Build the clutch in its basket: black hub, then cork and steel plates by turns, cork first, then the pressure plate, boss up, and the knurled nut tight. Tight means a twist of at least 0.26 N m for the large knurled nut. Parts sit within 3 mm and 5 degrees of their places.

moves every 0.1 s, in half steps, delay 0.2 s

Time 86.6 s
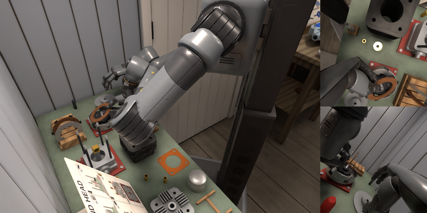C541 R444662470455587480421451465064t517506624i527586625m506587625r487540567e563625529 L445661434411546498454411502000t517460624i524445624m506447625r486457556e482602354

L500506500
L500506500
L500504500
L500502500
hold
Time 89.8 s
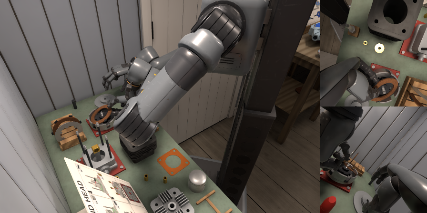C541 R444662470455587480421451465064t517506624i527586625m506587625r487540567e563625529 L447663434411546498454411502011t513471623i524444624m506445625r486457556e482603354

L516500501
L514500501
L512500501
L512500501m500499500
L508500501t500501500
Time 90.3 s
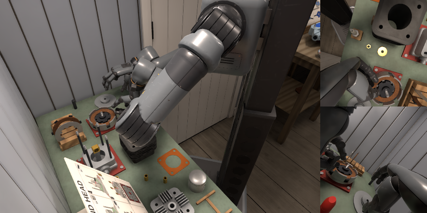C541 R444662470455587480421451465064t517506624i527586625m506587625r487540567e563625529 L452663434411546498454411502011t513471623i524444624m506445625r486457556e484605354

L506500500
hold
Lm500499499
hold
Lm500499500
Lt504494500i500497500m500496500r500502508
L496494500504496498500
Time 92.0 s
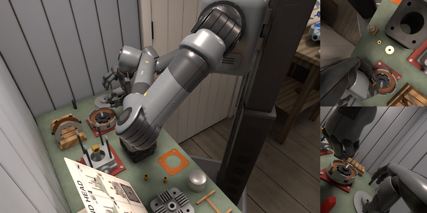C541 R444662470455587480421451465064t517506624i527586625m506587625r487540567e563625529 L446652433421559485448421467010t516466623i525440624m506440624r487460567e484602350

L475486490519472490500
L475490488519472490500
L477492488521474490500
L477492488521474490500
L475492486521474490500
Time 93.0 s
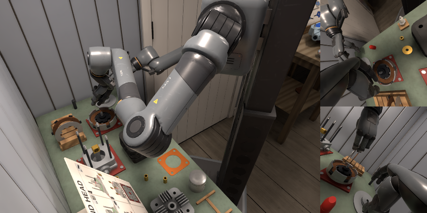C541 R444662470455587480421451465064t517506624i527586625m506587625r487540567e563625529 L433646426447582478466456417010t516466623i525440624m506440624r487460567e491602342

L477494486519474490500
L477492486519472490500
L475492486521472490500
L475494486521474490500
L477494486519474490500
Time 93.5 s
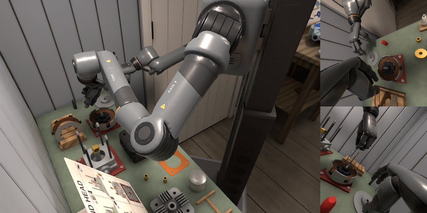C541 R444662470455587480421451465064t517506624i527586625m506587625r487540567e563625529 L427645422459590482484474405010t516466623i525440624m506440624r487460567e494603340

L475492486519474490500
L475494484521474488500
L477494486521474490500
L477494486519474490500
L477494486519474490500
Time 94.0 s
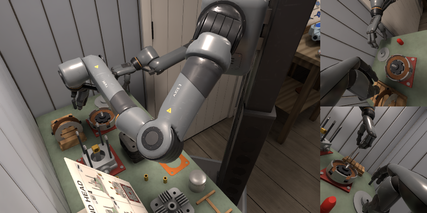C541 R444662470455587480421451465064t517506624i527586625m506587625r487540567e563625529 L421644419472596492506494400010t516466623i525440624m506440624r487460567e498605339

L477494484521474490500
L477498482521474490500
L476504478519474490500
L474512470519474490500
L473522466519474490500
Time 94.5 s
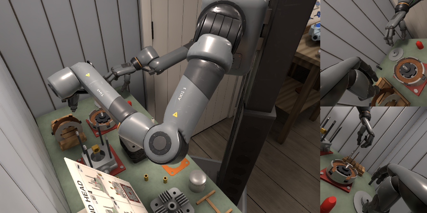C541 R444662470455587480421451465064t517506624i527586625m506587625r487540567e563625529 L415643415482598505531511405010t516466623i525440624m506440624r487460567e501608340

L475526466517478491500
L477524468513482493500
L484518475510486495500
L491514483506490498500
L495508492
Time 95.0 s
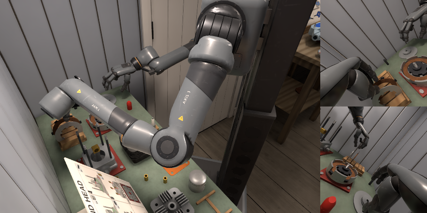C541 R444662470455587480421451465064t517506624i527586625m506587625r487540567e563625529 L409648407488598517551521416010t516466623i525440624m506440624r487460567e505611340

hold
L500500500500500500500
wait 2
L500502500
L500504500
L500506500
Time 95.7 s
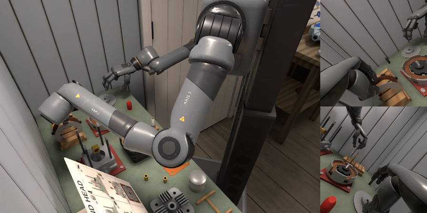C541 R444662470455587480421451465064t517506624i527586625m506587625r487540567e563625529 L408650405488598519553522418010t516466623i525440624m506440624r487460567e506611341

L500508500
L500512500
L502514500
L502514502
L502514502
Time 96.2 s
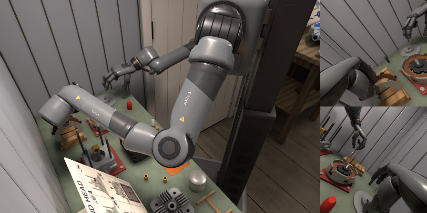C541 R444662470455587480421451465064t517506624i527586625m506587625r487540567e563625529 L408652405488598519553522418010t516466623i525440624m506440624r487460567e506612341

L500512502
L500510500
L500506500
L502504500
L500502500
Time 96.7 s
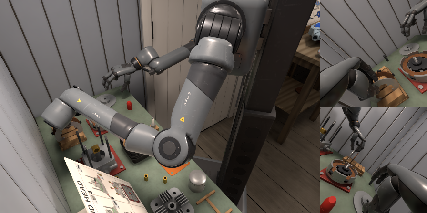C541 R444662470455587480421451465064t517506624i527586625m506587625r487540567e563625529 L408656405488598519553522418010t516466623i525440624m506440624r487460567e506613342

hold
L500500500
hold
Lt500498500i500502500m500502500
Lt500495500i500504500m500504500
Li500504500m500504500
Lt500496500i500505500m500504500
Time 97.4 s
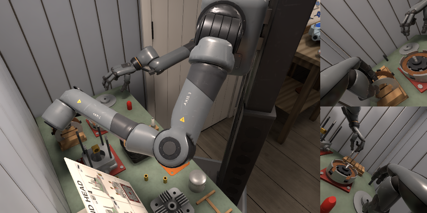C541 R444662470455587480421451465064t517506624i527586625m506587625r487540567e563625529 L408656405488598519553522418006t516465623i524442625m506442624r487460567e507613342

Lt500496500i500505500m500505500
Lt500496500i500503500
L500500500t501491497i500504498m500504498r500500499
Lt503480492i499509496m500508495r500500497
Lt504473486i499513493m500512492
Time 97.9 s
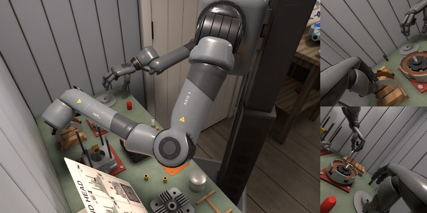C541 R444662470455587480421451465064t517506624i527586625m506587625r487540567e563625529 L408656406488598519553522418000t516461624i524446625m506446625r487460567e506613342

Lt504475487r500500497
Lt504474488i499515494m500513493r500500497
L500498502r500500497
Lr500500497
hold
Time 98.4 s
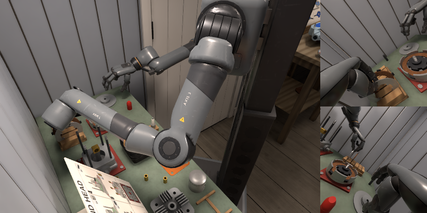C541 R444662470455587480421451465064t517506624i527586625m506587625r487540567e563625529 L408656406488598519553522418000t516459623i524446625m506446624r487460562e506613342

Lr500499497
hold
hold
L500492502r500499498
L500484502
L498476500
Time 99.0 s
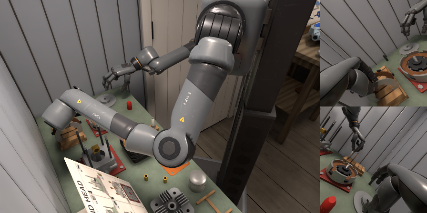C541 R444662470455587480421451465064t517506624i527586625m506587625r487540567e563625529 L408656406488598519553522418000t516459623i524446625m506446624r487459558e506613342

L500470500
L500460500
L502454500
L504454504500502500500
L509460507498504500500
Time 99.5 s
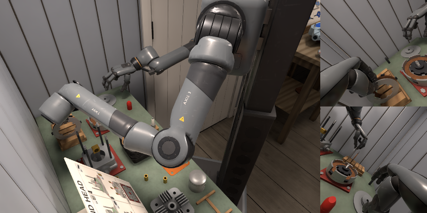C541 R444662470455587480421451465064t517506624i527586625m506587625r487540567e563625529 L408649406488598519553522418000t516459623i524446625m506446624r487458557e506611341

L515466511496506502500
L521472514496508504500
L532482520494510504500e512502495
L538488523492512507500
L540490525492514507500
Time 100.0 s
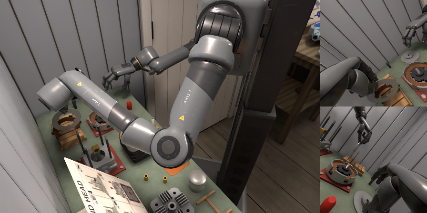C541 R444662470455587480420451465064t517506624i527586625m506587625r487540567e563625529 L412639408487598517549521415000t516459623i524446625m506446624r487458557e506609338

L542492527492516507500
L542492527492516507500
L540492527490516507500
L540494527490516507500
L540496527493516509500
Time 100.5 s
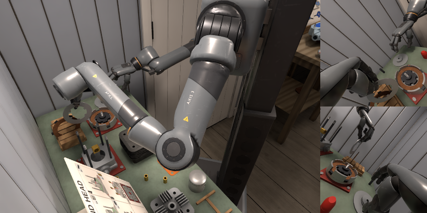C541 R444662470455587480421451465064t517506624i527586625m506587625r487540567e563625529 L423636415482598512535517408000t516459623i524446625m506446624r487458557e509608336

L536496523491518509500
L532498520489520509500
L525502516489522511500
L521506514487524511500
L515508509485526511500
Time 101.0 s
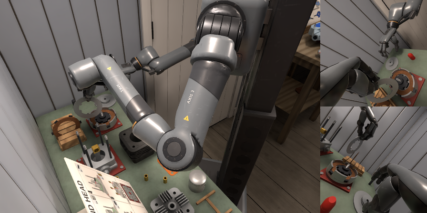C541 R444662470455587480421451465064t517506624i527586625m506587625r487540567e563625529 L432636421475597506518510402000t516459623i524446625m506446624r487458556e509607334

L510510505485526513500
L508512505485528513500
L508512505485528513500
L508512503485528513500
L508512503483528515500
